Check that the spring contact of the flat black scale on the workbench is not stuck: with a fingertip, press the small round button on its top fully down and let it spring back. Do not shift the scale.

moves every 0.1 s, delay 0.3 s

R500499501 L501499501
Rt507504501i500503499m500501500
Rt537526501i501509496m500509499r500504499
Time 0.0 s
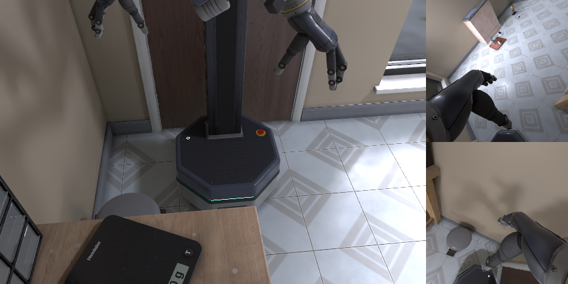C547 R441618455505600495400505501096t515488623i521606624m504606625r487607622l472604602e495621503 L546618408489599495406492533096t515512623i521394624m504394625r487393622l472396602e518598491

R501500501t558557487i503525486m500522495r499513495l497504497
Rt551583467i505531479m500539482r497528485l494509493
Rt512589453i505530475m500536479r495531480l490516486
Rt487563463m501520487l491516485
Rt480533480i501504496m501507494r498509492l494508492
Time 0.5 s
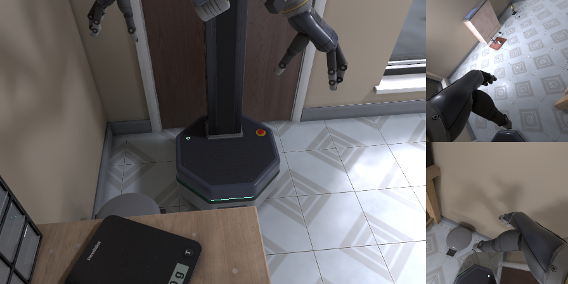C547 R441618455505600495400505501075t573538613i524627613m504629620r486620616l470606601e495621502 L546618407489599495406492533096t515512623i521394624m504394625r487393622l472396602e518598491

Rt490510494i499498502m500499500r500503497l497503497
Rt495495505i493475519m499474515r500490508l499499500
Rt492480511i490441528m499428516r502451520l502477512
Rt482465511i492420521m501402481r506410500l510437506
Rt471456501i497434507m503423455r507413462l515425477
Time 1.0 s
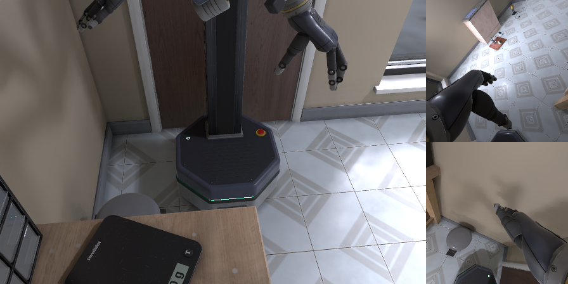C547 R441618455505600495400505501025t560600578i524635606m504644610r483641602l461618591e495621503 L546618407489599495406492533096t515512623i521394624m504394625r487393622l472396602e518598491

Rt472463494i500464498m502464454r505447447l512447456
Rr502485463
Rl503498484
Rt497497499i500497499m500500498r500500496l501500495
R500501502t497497498i501497499 L500501502
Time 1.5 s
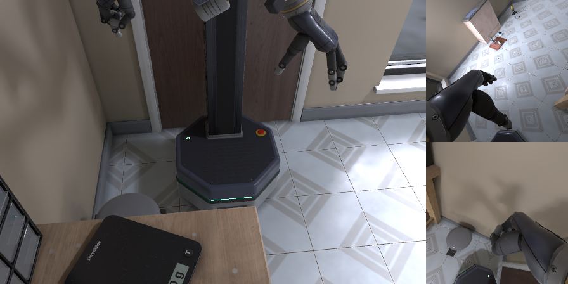C547 R441618455505600495400505501000t527549583i516554626m506544576r490540570l477539564e495621503 L546618407489599495406492533096t515512623i521394624m504394625r487393622l472396602e518598491

R500505502i501495499e500506500 L500506502e500506499
R501511501e501511498 L500511501e500512499
R501516501e501517498 L500516501e500517498
R500520501e500520500 L501520501e501520499
R500525501e498523504 L501525501e501522500
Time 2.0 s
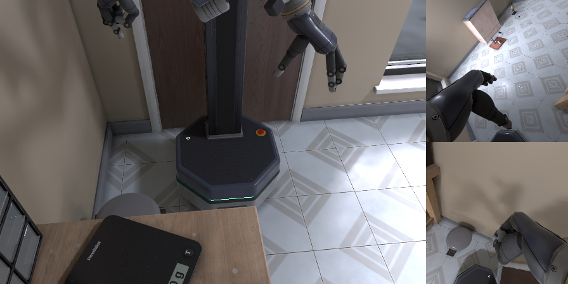C547 R441621455505600495400505501000t521544580i517548625m506544574r490540566l478539560e495624503 L546621408489599495406492533096t515512623i521394624m504394625r487393622l472396602e518601491

R501524501e498523504 L501524501e501522500
R501521501e499521501 L500521502e501521500
R500519501e500519499 L500519501e500519499
R500519501e500519500 L500519501e500519499
R501518501e501519499 L500518501e500519499
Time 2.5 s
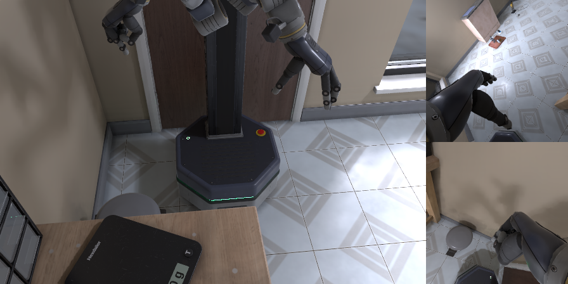C547 R441633455505600495400505501000t521544580i518546624m506544574r490540566l478539560e494636504 L546634408489599495406492533096t515512623i521394624m504394625r487393622l472396602e518613491

R501519501e501519499 L501519501e500519499
R500518501e501519499 L501518501e500519499
R500519501e500519499 L500518501e501519499
R500519502e500520500 L500519501e501520499
R501519502e501520500 L500520502e500520499
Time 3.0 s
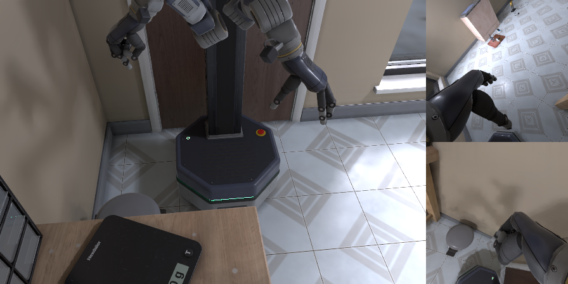C547 R441644455505600495400505500000t521544580i518546624m506544574r490540566l478539560e494647504 L546645408489599495406492533096t515512623i521394624m504394625r487393622l472396602e518624491

R501520501e501520499 L501520501e500520499
R500520501e501520499 L501519501e500520499
R500519501e500520499 L501519501e500520499
R500519501e500520499 L500519501e500519499
R501518501e501519498 L500518501e500519499
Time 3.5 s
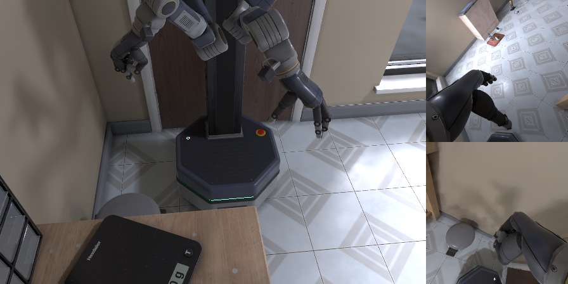C547 R441657455505600495400505501000t521544580i518546624m506544574r490540566l478539560e494658504 L546657408489599495406492533096t515512623i521394624m504394625r487393622l472396602e518635491

R501514501e503517495 L500514501e500517498
R500509501e503511494 L501509501e500512498
hold
hold
hold
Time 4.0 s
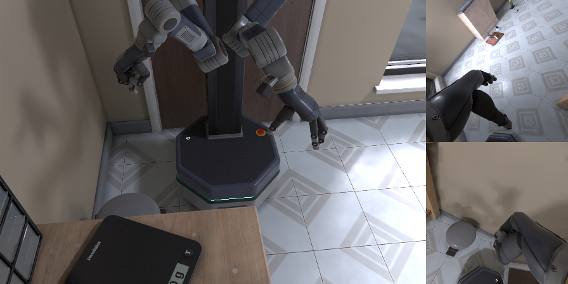C547 R441664455505600495400506501000t521544580i518546624m506544574r490540566l478539560e495668502 L546665407489599495406492533096t515512623i521394624m504394625r487393622l472396602e518645491

hold
hold
R505498489496496502500e509496503 L500500501
R510497476492491503500e516493506
R515495466490489504500e512494504
